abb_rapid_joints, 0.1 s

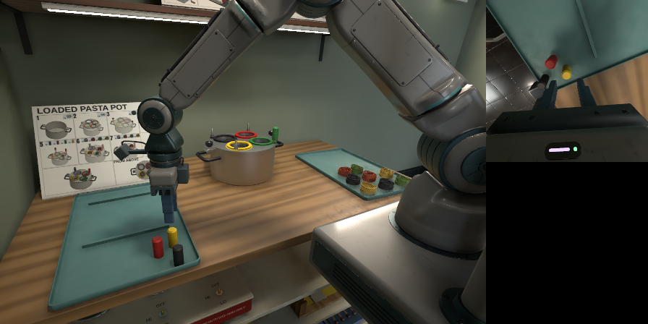R joints -51 41 6 94 -6 45 -10, 371 453 980, 0 0 -100, 94 -35 0, 36. Torso joints 614. Base. Camera -141 531 1308, 83 -42 -38, -44 -90 2
MoveAbsJ [-51.4,41.2,5.9,94.4,-5.7,44.8,-9.6], vmax, fine, tool0;
g_MoveTo 35.7;
Set_torso [614.5];
Set_base [0.0,0.0,0.0];

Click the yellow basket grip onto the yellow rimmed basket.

MoveAbsJ [-51.3,41.8,5.9,94.6,-5.7,43.9,-9.4], vmax, fine, tool0;
